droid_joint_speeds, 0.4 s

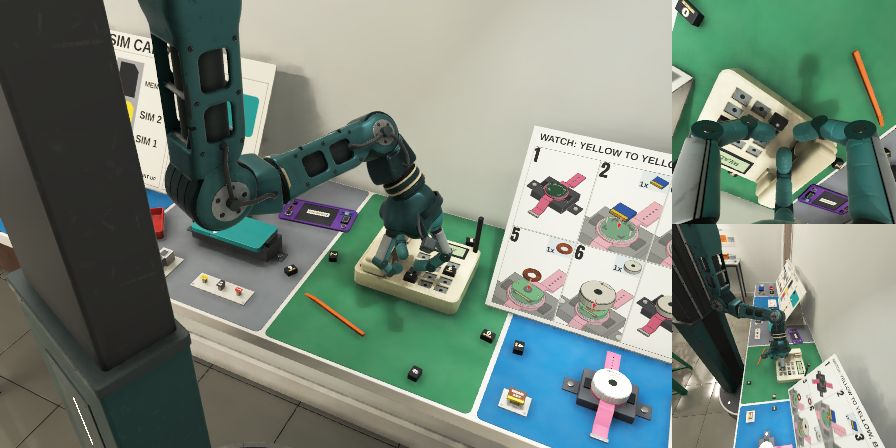R joints 4 -10 102 -36 -73 -115, 348 -80 55, 0 0 -100, -44 90 0, 24, tips 0 -20 136, 17 10 136, -18 11 136. Torso joints 841. Base. Camera -268 -554 734, 55 57 -61, 72 -69 0

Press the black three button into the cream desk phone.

[-0.92, -0.19, 0.37, 0.05, -0.12, -0.16, 0.78, 0.000, -0.010, 0.000, 0.008, 0.003, 0.000, -0.007, 0.005, 0.000, 0.000, 0.000, 0.000, 0.000]
